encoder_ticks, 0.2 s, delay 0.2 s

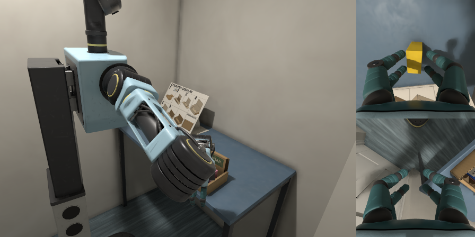R joints -22 77 -15 133 49 -73 4, 289 -316 896, 5 -5 -100, 70 71 0, 28, tips 19 -22 131, 19 22 131, -19 22 131, -19 -22 131. L joints 68 65 -100 61 102 -61 -108, 458 498 868, -2 -9 -100, 19 98 -9, 40, tips 19 29 131, 19 -28 131, -19 -28 131, -19 27 131. Torso joints 810. Base. Camera -121 -760 1457, 51 76 -39, 84 -54 6
1792,2920,1874,3559,2608,1218,2088,28,19,-22,131,19,22,131,-19,22,131,-19,-22,131,2821,2783,913,2747,3210,1353,818,40,19,29,131,19,-28,131,-19,-28,131,-19,27,131,810,0,0,2048

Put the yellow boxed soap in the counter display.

1793,2920,1874,3559,2608,1217,2088,27,19,-22,132,19,22,132,-19,22,132,-19,-21,131,2819,2782,913,2747,3208,1356,820,28,19,23,131,19,-20,131,-19,-21,131,-19,20,131,810,0,0,2048
